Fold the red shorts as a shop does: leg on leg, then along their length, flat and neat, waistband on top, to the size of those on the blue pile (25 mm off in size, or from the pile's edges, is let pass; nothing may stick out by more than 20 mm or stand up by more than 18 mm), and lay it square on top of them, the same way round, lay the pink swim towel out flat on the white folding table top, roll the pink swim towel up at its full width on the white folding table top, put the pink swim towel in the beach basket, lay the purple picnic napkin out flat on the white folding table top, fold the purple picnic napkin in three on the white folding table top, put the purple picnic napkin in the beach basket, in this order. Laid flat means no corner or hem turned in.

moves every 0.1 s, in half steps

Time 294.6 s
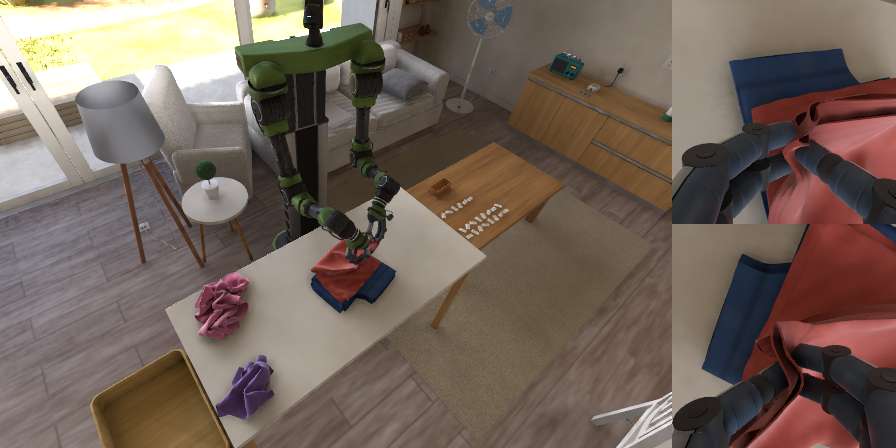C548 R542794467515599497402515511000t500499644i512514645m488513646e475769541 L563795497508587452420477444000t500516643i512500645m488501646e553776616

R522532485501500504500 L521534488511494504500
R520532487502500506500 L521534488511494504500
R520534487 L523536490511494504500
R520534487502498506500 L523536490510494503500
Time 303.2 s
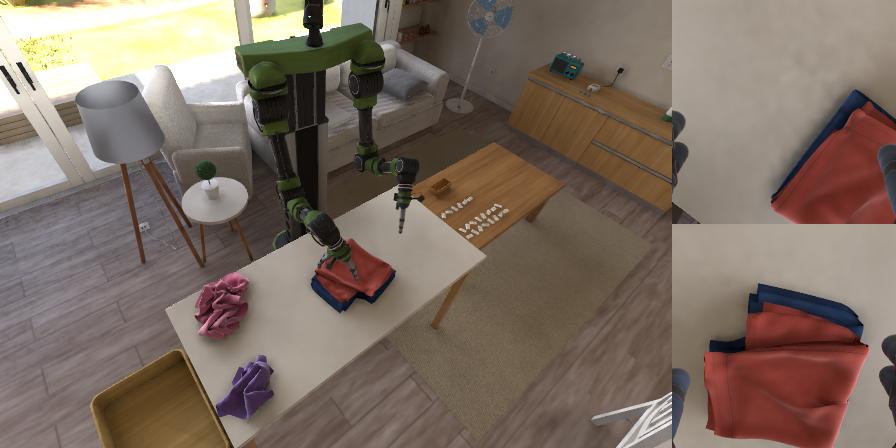C548 R518780445502600500409502542126t500425645i512574646m488574647e475763526 L589781518504600493492493401126t500575645i512425647m488426646e560774607

R410452489498518504500 L518452562512460509500
R413454490498518504500 L519454559511462507500
R437468494500514503500 L513468543509472505500
R465482497 L510484525505484503500
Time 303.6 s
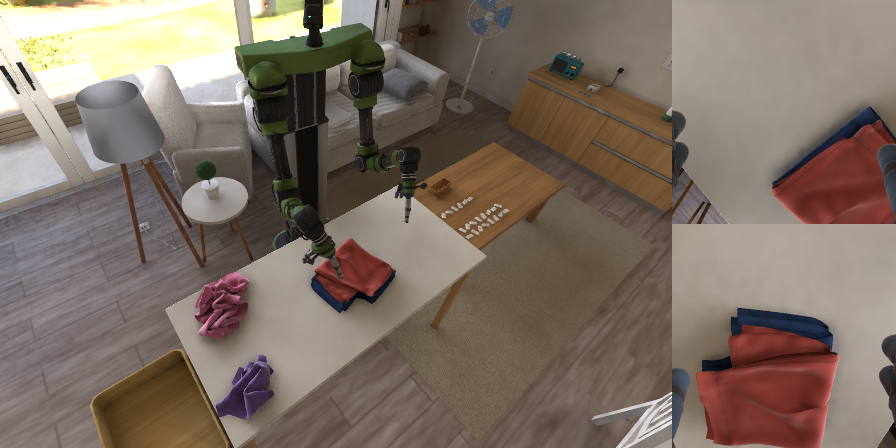C548 R504772443501600499414501551126t500425645i512574646m488574647e470763524 L591773527500600498513498401126t500575645i512426647m488426646e561774607

hold
hold
hold
hold
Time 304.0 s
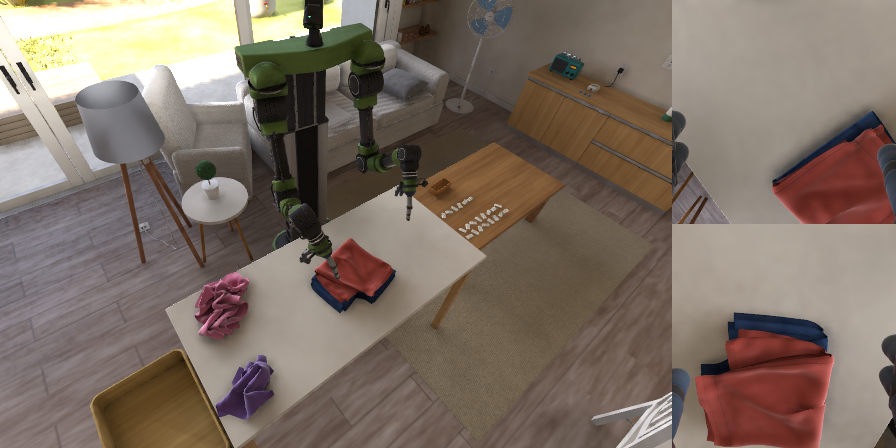C548 R502771443500600500414500552126t500425645i512574646m488574647e470763524 L591772528500600499516499401126t500575645i512426647m488426646e561774606

hold
R506516521502500499500t500505500i500495500m500496500 L473518491498508501500t500495500i500505500m500505500
R511532540503500498500t500512500i500488500m500488500 L444536481497516502500t500488500i500512500m500513500
R515548554505500496500t500512500i500488500 L421552474495524504500t500488500
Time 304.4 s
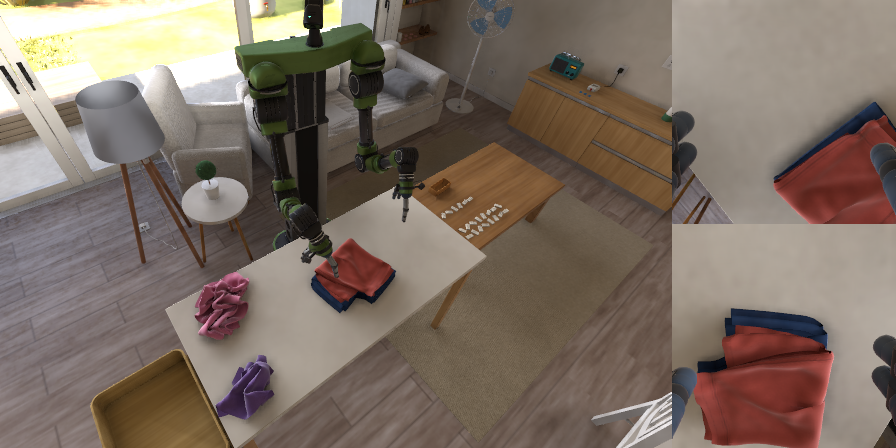C548 R503774446501600501414501552116t500432646i512566647m488566647e469764526 L586775526499600499511499401116t500567646i512434647m488435647e560774607

R514552560505500496500t500511500i500489500m500490500 L412556470492526503500t500489500i500510500m500511500
R514554560503500495500t500511500i500489500m500490500 L412556470492528503500t500489500i500510500m500512500
R514554560503500495500t500511500i500489500m500489500 L411556468494526505500t500489500i500511500m500512500
R514554560503500495500t500511500i500489500m500490500 L411556468494526505500t500489500i500510500m500512500
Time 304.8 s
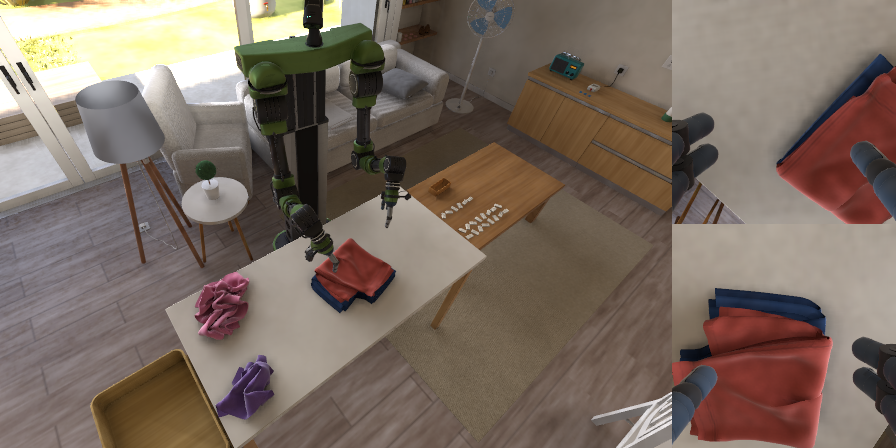C548 R505783455504600503415502552090t500446646i512553647m488554647e467769535 L571784520497600496496496400090t500554646i512446647m488448647e555776612

R514554560505500493500t500511500i500489500m500490500 L413554467494526505500t500489500i500510500m500512500
R514554560t500511500i500488500m500489500 L413554467494528505500t500489500i500511500m500512500
R514552560505500493500t500511500i500488500m500489500 L413554467494528505500t500489500i500511500m500512500
R514552560t500512500i500488500m500489500 L411556468492526506500t500488500i500511500m500512500
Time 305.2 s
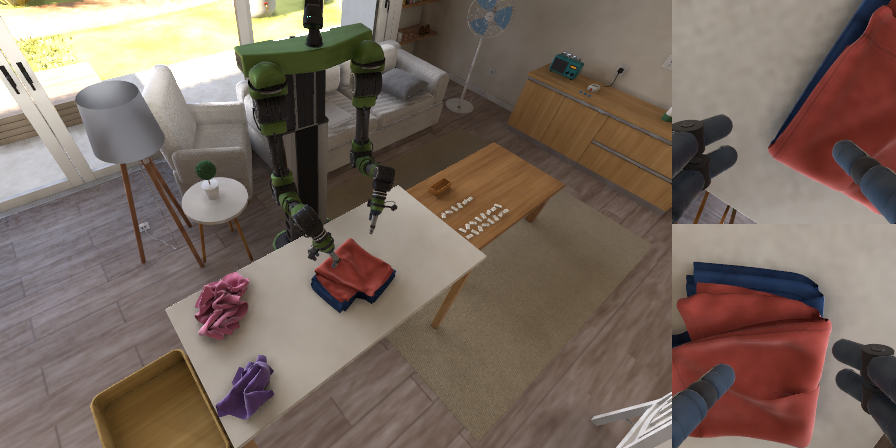C548 R507791465507600505415503552065t500458646i512539647m488542647e465773545 L557792514494600494481493402064t500541646i512458647m488462647e553776614

R514552560506500495500t500512500i500488500m500489500 L412556470492526506500t500488500i500512500m500512500
R514552560506500495500t500512500i500488500m500488500 L412556470492526506500t500488500i500512500m500512500
R516554559t500512500i500489500m500488500 L417556469494526505500t500488500i500512500m500506500
R518562549502500496500t500506500i500494500m500489500 L433562474495518504500t500494500i500507500m500505500
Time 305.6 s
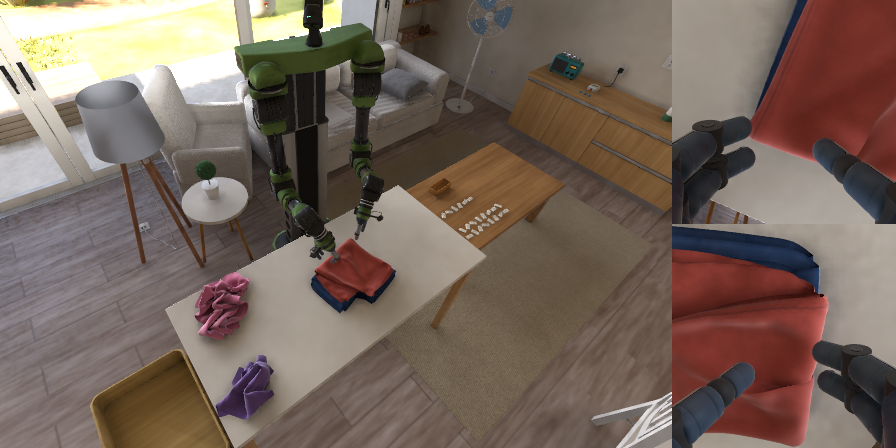C548 R509799474510599508415504552038t500473646i512526647m488529647e462775554 L542801509490599491467489406038t500527646i512471647m488473647e551776615

R521570537t500505500i500495500m500494500 L454570478t500495500i500506500m500504500
R524576527t500503499i500497499m500498499 L470576481t500497499i500503499
R523574523t500509497i500494498m500495498 L478574485t500491497i500507498m500507498
R518554516t500501500i500499500m500498500 L486554488t500499500i500502500m500501500
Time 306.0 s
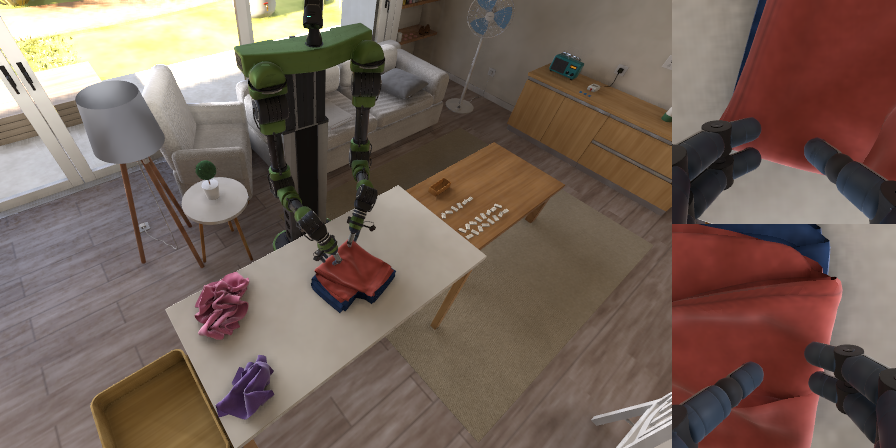C548 R513811478511599508415505552026t500479644i512521646m488523646e459776560 L536813505489599491465488407026t500521644i512477646m488478646e550776614

Li500501500
R505510506500500500500
hold
L502504503t500501500
hold
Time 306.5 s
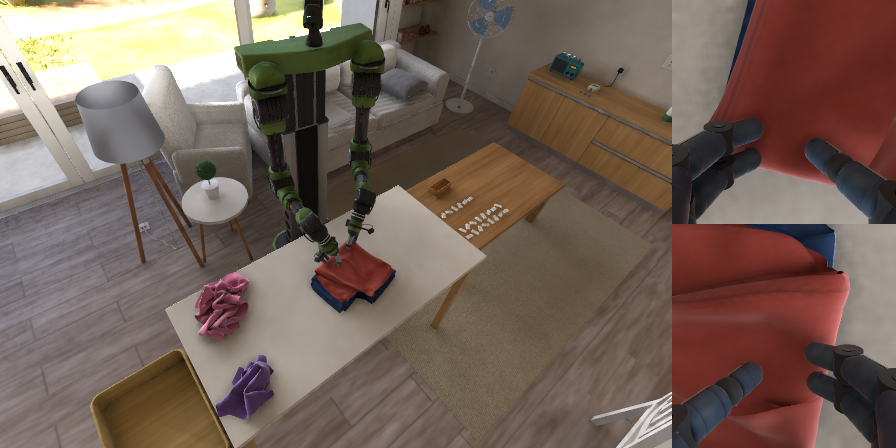C548 R513813479511599508415505552029t500476646i512523647m488523647e459776562 L536815505489599491465487407029t500523646i512477646m488477647e550776614

R503506500 L502508503
R503514500 L504514502502500499500
R504520499 L503520500
R503524500 L503524500503500498500
